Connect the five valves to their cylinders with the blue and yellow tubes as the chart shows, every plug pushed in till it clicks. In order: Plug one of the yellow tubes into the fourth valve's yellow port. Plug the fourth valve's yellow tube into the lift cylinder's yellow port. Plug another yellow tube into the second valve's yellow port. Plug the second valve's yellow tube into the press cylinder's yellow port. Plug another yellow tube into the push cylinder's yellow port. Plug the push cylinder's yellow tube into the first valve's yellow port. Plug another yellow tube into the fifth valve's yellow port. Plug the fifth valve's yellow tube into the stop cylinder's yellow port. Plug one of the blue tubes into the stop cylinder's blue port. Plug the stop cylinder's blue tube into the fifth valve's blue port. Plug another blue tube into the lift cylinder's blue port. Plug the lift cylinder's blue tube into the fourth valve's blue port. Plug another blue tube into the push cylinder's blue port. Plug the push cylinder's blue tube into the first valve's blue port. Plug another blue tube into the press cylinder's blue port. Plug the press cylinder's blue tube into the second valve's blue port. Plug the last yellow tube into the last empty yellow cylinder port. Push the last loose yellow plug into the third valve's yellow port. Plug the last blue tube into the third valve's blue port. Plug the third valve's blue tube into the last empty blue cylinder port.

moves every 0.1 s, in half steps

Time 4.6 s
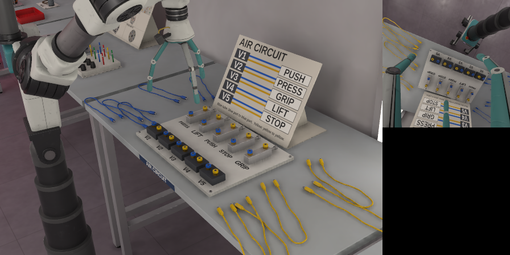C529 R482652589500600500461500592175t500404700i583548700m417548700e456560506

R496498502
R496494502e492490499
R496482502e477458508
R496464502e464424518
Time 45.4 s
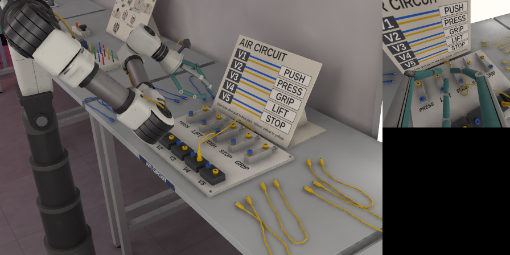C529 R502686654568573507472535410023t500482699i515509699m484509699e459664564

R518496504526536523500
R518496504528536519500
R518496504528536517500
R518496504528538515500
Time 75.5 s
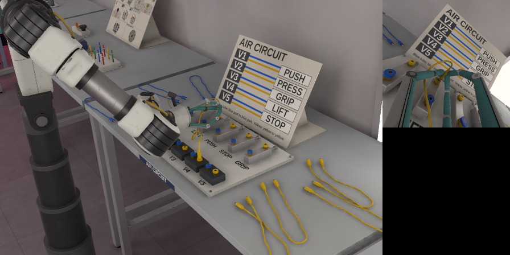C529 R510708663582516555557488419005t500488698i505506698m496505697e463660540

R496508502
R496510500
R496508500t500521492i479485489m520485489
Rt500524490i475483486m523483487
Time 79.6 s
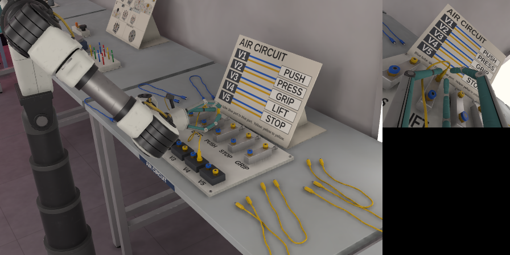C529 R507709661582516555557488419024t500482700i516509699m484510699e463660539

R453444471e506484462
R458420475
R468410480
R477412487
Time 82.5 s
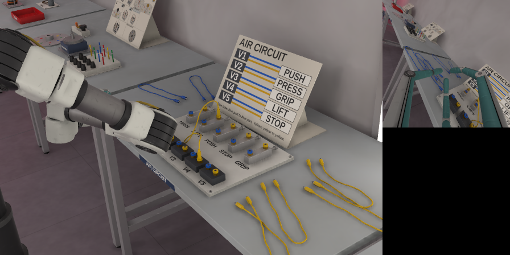C529 R412686650531515594595488471024t500482700i516509699m484509699e463653532

B483490525
B492495512
hold
hold
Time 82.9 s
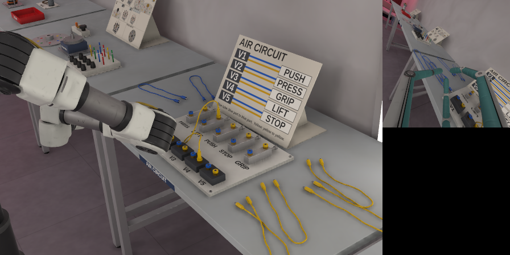C529 R406686647526516595596488475024t500482700i516509699m484509699e462654533

hold
hold
hold
hold
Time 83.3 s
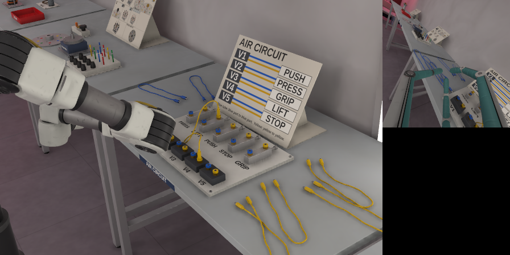C529 R406686648527516595596488475024t500482700i516509699m484509699e462653532

hold
hold
hold
R503498494502506500500
R509498487502514502500
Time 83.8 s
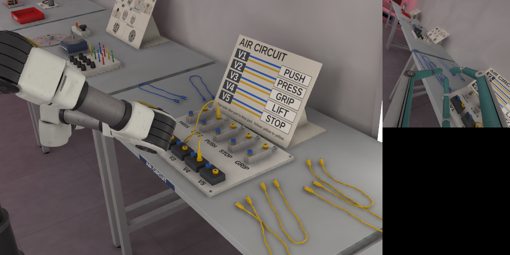C529 R407686647527515595596488475024t500482700i516509699m484509699e462654532

R519498478504524502500
R527498471504532504500
R536498464506542505500
R543496458505548507500e462538498
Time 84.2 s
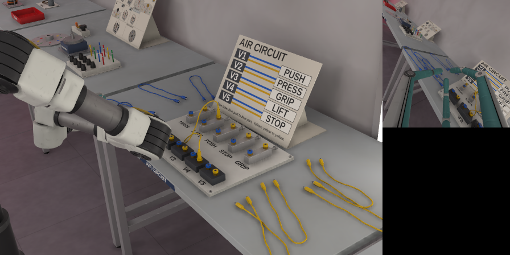C529 R412686643541514590591491460024t500482700i516509699m484509699e458658531

R547496455505550507500e457542491
R551496453505550507500e449552474
R554496452505552507500e438562457
R558496448505552507500e430566446
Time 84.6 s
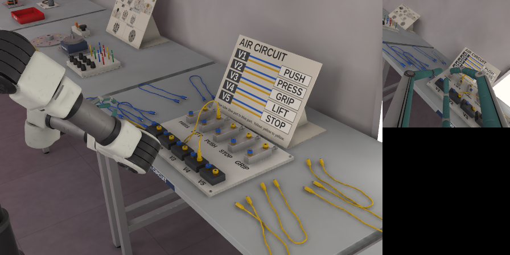C529 R422685635564514576577496436024t500482700i516509699m484509699e450666528

R560496448503552506500e424564445
R564496447503552506500e422560445
R566496445503552506500e419554449
R569496443503552508500e417550453
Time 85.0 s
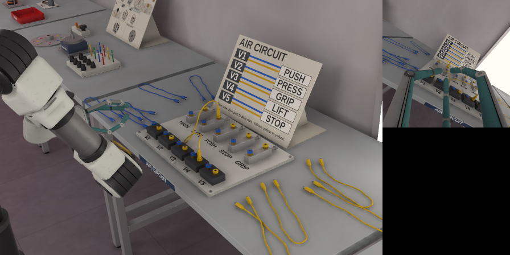C529 R434685625582516555555500417024t500482700i516509699m484509699e437676519

R571496443503550510500e414544456
R573496442501550510500e412538462
R577496442501550512500e409534470
R579496440501550512500e408528480
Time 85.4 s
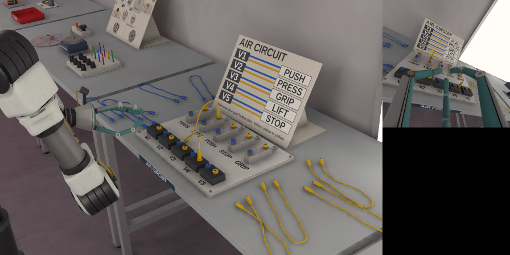C529 R447685614593522530530504405024t500482700i516509699m484509699e423683513

R579496438502550514500e405524487
R581496439502548516500e406520498
R581496437504548519500e404514510
R583496437504546519500e407508522
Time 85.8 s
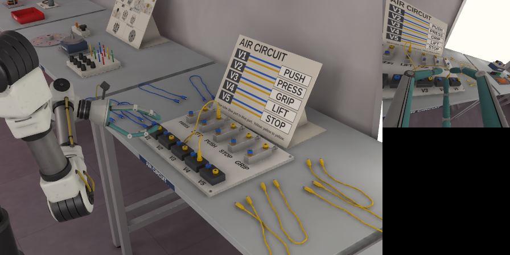C529 R461685603595531504502507400024t500482700i516509699m484509699e407687513

R585496437506546521500e409502536
R586498435506546521500e414496551
R586498435508544523500e422490566
R584500435507544525500e450486571
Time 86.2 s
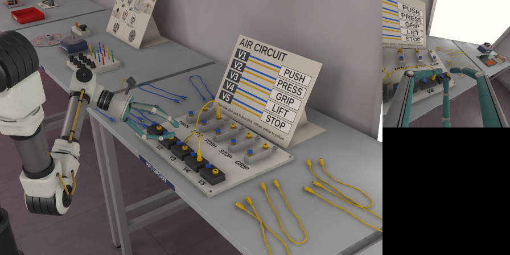C529 R475686591589542481475508404024t500482700i516509699m484509699e393687520

R583500437511542525500
R583500437513540526500
R583500439515538528500
R581500441517538528500
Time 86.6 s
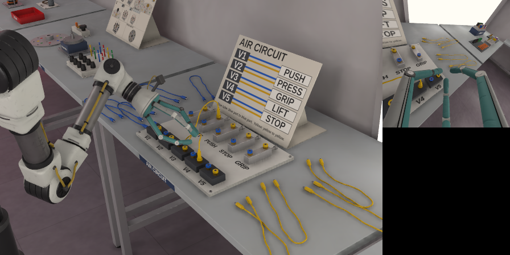C529 R488687579575557465452509413024t500482700i516509699m484509699e393684531

R577500442519538528500e538472577
R575502444521536528500e538468579
R571504443523534529500
R568506445525532529500e553460570
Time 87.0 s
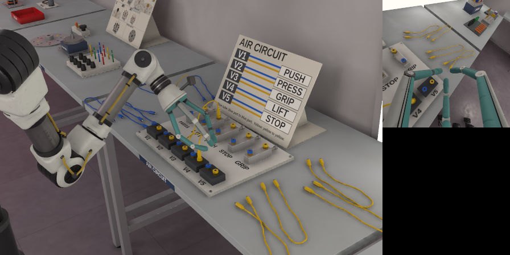C529 R500689570556572458434508426024t500482700i516509699m484509699e399679543

R566506447527532529500e555456570
R564508449529530527500e552448576
R558510452531530528500e556444573
R553510454533528526500e559440571
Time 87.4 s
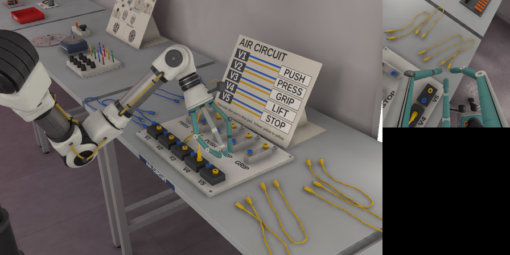C529 R509692561535586463420507440024t500482700i516509699m484509699e408671555

R549512455533528526500e563434571
R545512459536526524500e565426570
R540516462536524524500e567418566
R536516464538524522500e572414558
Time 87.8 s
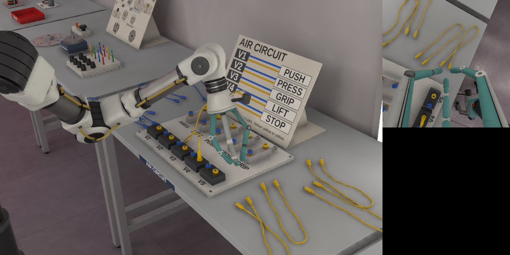C529 R517695555517596477411505455024t500482700i516509699m484509699e418660567

R532518467538524520500e575418547
R528518469536522518500e577424533
R521518476534518516500e572430522
R516516480531516513500e567434515
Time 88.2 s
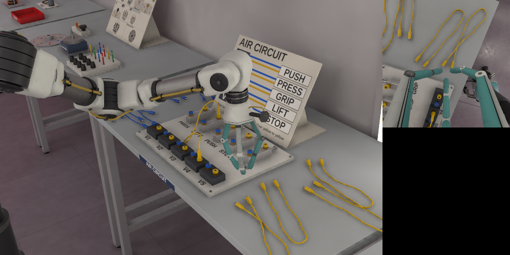C529 R521699552504600496406502467024t500482700i516509699m484509699e429647573

R512514483527514511500e557446508
R508510487521512510500e550456502
R505508491517508508500e542464499
R503504494513506506500e532470500
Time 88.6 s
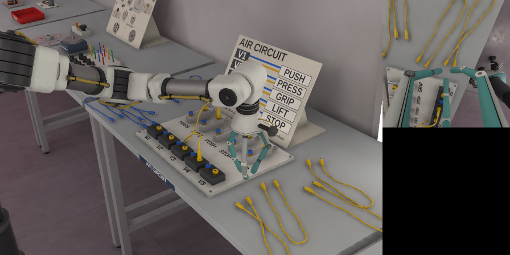C529 R523702550497599510403500474024t500482700i516509699m484509699e437639575

hold
hold
hold
hold
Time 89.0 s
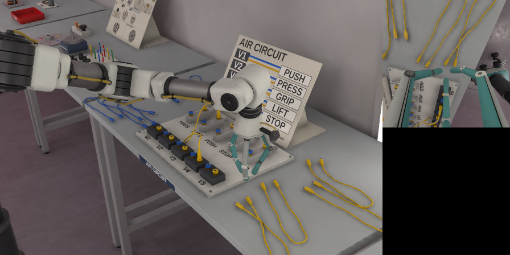C529 R523702550497599514403500475024t500482700i516509699m484509699e439637575

R496510498t500503500i498499500m503499500
R496526498500502500500t500504499i496498499m504498499
R496548498500504500500t500512496i485492495m515491495
R498562500t500501500i499500500m501499500
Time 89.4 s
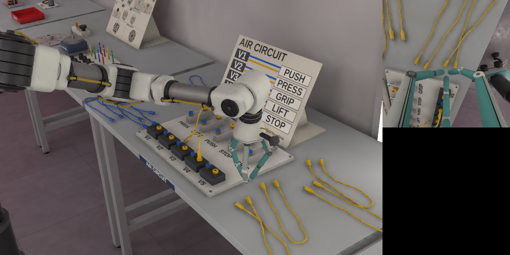C529 R523707550496599513403500477004t500491697i507504697m494503697e439638575

R498570500500504500500t500508498i490495497m510494497
R498572500500504498500t500495502i506504503m494504503
R496566500500504498500m495503502
R496560500t500494502
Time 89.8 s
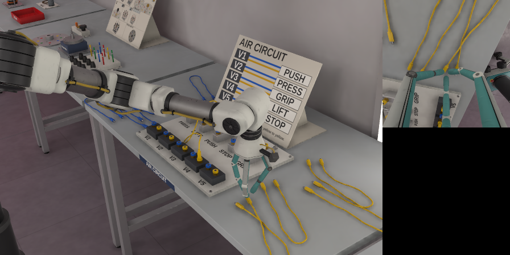C529 R523719550497599513402500479014t500487699i511507699m489506699e438642572

R496550500
R498540500
R498530500
R498520500
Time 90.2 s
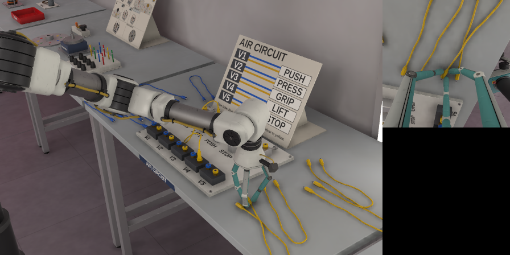C529 R523726550497599514402500479016t500486699i511507699m488507700e437645571

hold
hold
Ri501499501
Ri499498501
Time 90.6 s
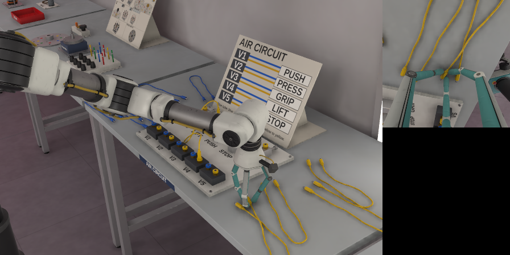C529 R523726550498599513402501479015t500485699i511507698m487507700e437645571

hold
hold
Rt500505498i497497499m507496497
Rt500516494i484490493m520488491
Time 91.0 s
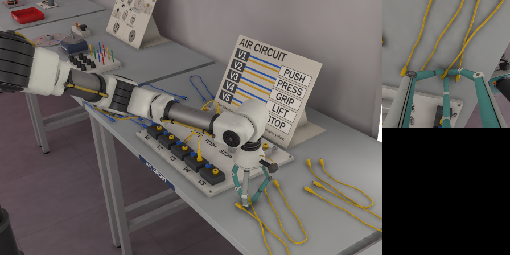C529 R523726550498599513402501479011t500487699i509506698m490507698e437645570

Rt500526489i472483486m531481484
Rt500528488i470481484m527481485
Ri472480484m522481488
Rm521481488
Rt500526489m520480488
hold
Ri473479484
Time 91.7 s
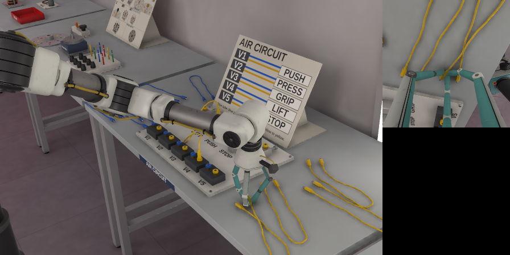C529 R523726550498599514402501479005t500488698i506505697m497505696e437645570

hold
Ri474478484m519479488
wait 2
Ri474478484m518478489e505510491
Re500524480
Re497536472
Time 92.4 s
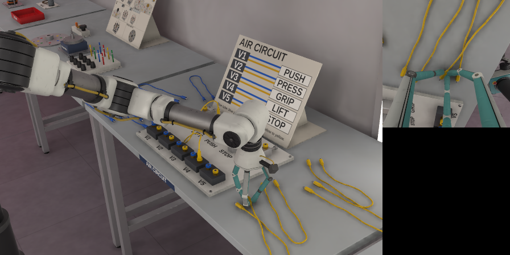C529 R523726550498599514402501479005t500488698i506505697m496505696e437646570

R496498502e497534472
R496484500e503512488
R496464500t501527489i475478484m517479489
R496434502t501526489i477478485m516479489
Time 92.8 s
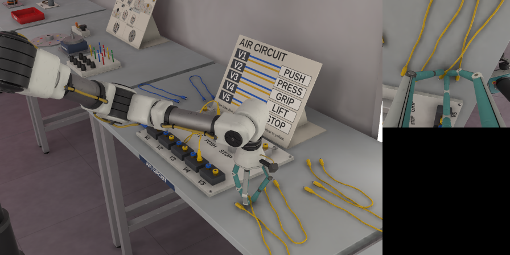C529 R523725550497599513402500479004t500487698i505504697m495504697e436649568

R498406498496500502500t501519493i487483491m507485495
R503386492481496504500i483489491m518489491
R509372487469492505500t500522492i480488490m521488489e526448523
R510362485459488506500t500525491i477485488m524485487
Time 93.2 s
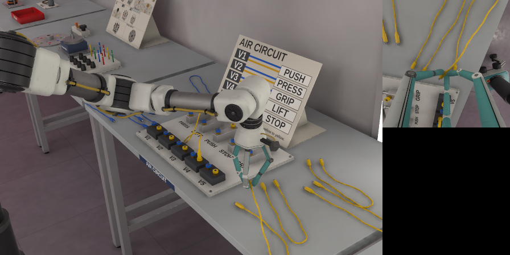C529 R524709549496600506403498477005t500487698i505505697m496505697e438644571

R508356487455484505500t500527489i474482485m527482485
R501352490453480503500t500527489i473482484m527482484
R496350496454478501500
R492352503454476499500
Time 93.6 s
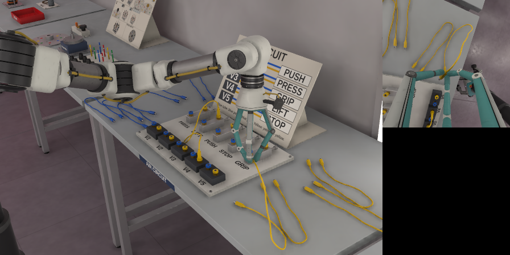C529 R525686546495598481406489469004t500488698i505505697m496505697e439636576

R485354510456474497500
R478362518458472495500
R471372525460468494500e472490521
R464384534461466492500
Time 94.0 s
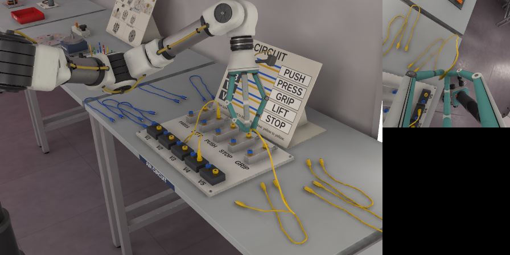C529 R523662547503591458411483458004t500488698i505505697m496505697e435632580

R457396542463466492500
R452410553465464490500
R445426560467464488500
R440444570469462487500t500526490i474482485m525482485
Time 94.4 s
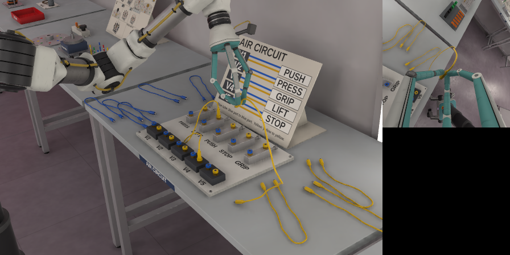C529 R517647554518580443420478444004t500488698i505505697m496505697e424634584

R435458577472460485500t500525490i475483486m524483486
R430474583474458483500i474482485m525482485
R426488588476458483500i475483486m524482486e397554487
R423502592478458481500i474482485m526482485e420576463
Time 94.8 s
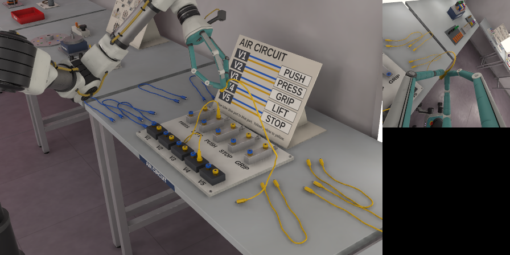C529 R508641567539568438432475431004t500488698i505505697m496505697e406640585

R423512594482458482500t500523491i477484487m522484487e440590443
R423524596484456480500t500519493i482487490m518486490e455596431
R423532596486456480500t500522491i478485488m521484488e462592425
R423542594486456480500t500525490i475483486m524482486e471586420
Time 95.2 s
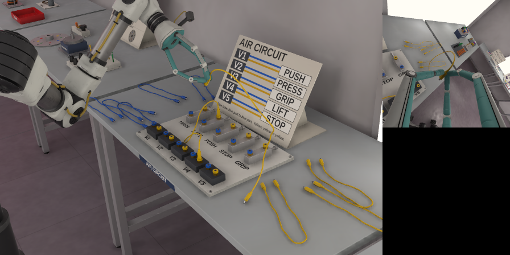C529 R498643583560557444448474418005t500488698i505505697m496505697e396655575

R423548594488456481500t500527489i473482484m526481484e473578420
R426552590492454481500e485572418
R428556589494454481500e479564421
R430560583496454481500t500526489e472558422
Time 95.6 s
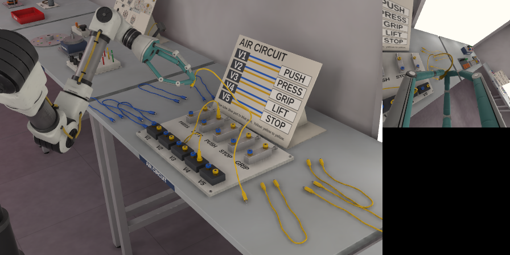C529 R488651599579546459468474409004t500488698i505505697m496505697e392668562

R433564579498454480500e489556418
R438566574498454480500t500522491i479485488m521484488e506554412
R442566568500452480500t500520492i480486489m519485489e510550411
R447568563502452482500t500523491i477484487m523483487e506546410
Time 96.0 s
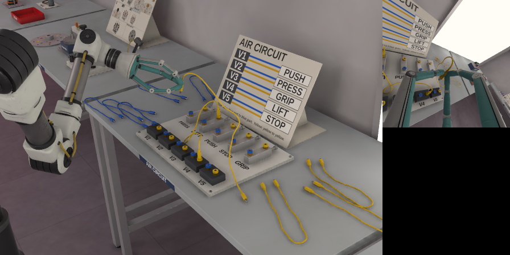C529 R479661613592535480489475404005t500488698i505505697m496505697e391677548

R449570557504452484500t500526489i473482484m526481484
R454570551506452485500t500522491i478485488m521484488
R459570544508450485500t500519494i482487491m517486491
R466568534508450485500t500518494i483487491m517487491e516532393
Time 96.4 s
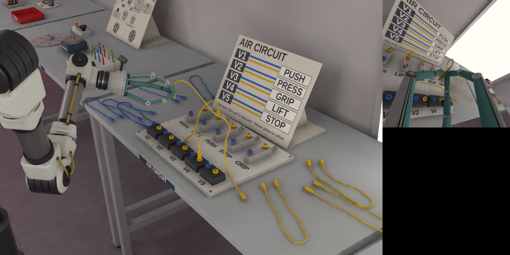C529 R472672624596526507513477404005t500488698i505505697m496505697e391683533

R471568527510450485500e520526390
R476566519509450487500t500520493i482487491e534522389
R480564514511452489500t500519493
R487562505511454491500t500520492i482487490
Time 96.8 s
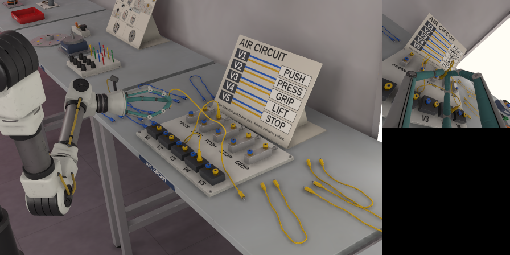C529 R468683630592518534537480409005t500488698i505505697m496505697e396687515

R492562499511460493500t500521492i480486489m519485490
R494572497507472495500t500519493i482487491m516487491
R494580497
R496578500
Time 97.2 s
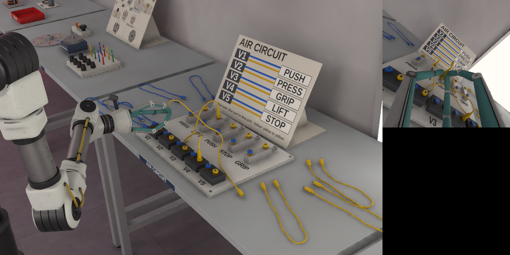C529 R467694631585513550552482416005t500488698i505505697m496505697e402688503

R496568502
R498550500
R498534500
hold
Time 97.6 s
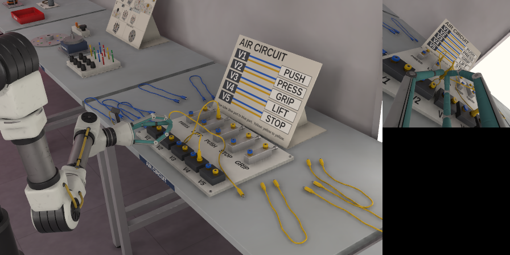C529 R467704631585513551553482417005t500488698i505505697m496505697e402688503

hold
R496500500
hold
hold
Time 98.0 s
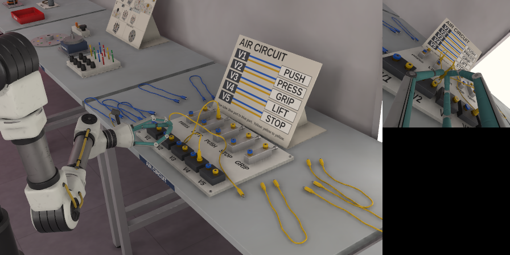C529 R467705632585513551553482417005t500488698i505505697m496505697e401688503

R496502498502500502500
R496504498504500502500
R496508498506500505500
R496510498506500505500
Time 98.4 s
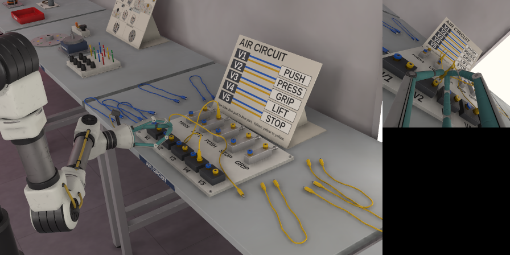C529 R466706631585514551553485417005t500488698i505505697m496505697e401688503

R494512497506500505500
R494510497506500505500
R498508500
R504506500
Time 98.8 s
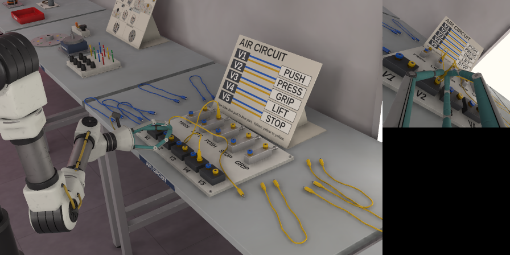C529 R466708631584514552553488416005t500488698i505505697m496505697e401688502

R508506503
R508506503
R504506500
R498506500
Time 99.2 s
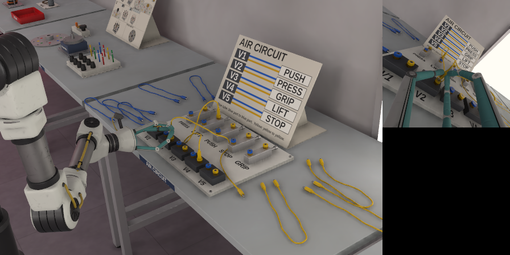C529 R467709632584514552553489416005t500488698i505506697m496505697e401688503

R496508498
R494510499t500522491i479485488m519485489
R496512500t500525490i475483486m522483488
R496514500t500527488i472481483m525481485
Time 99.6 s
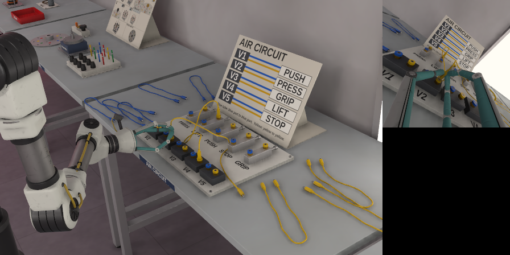C529 R467710632584514552553489416005t500488698i505506697m497505697e401688503

R496516498
R496516498
R494518495t500526489
R494518495
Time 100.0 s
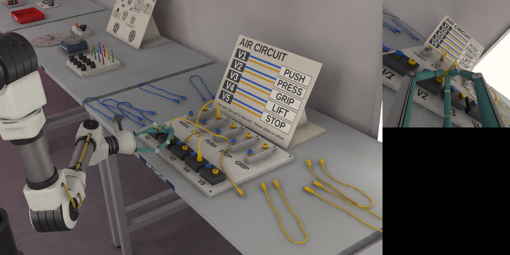C529 R467711632584513552553489416005t500489698i506506697m498506696e401688503

R496518496
R498520496m523480486
R500520498
R502520498
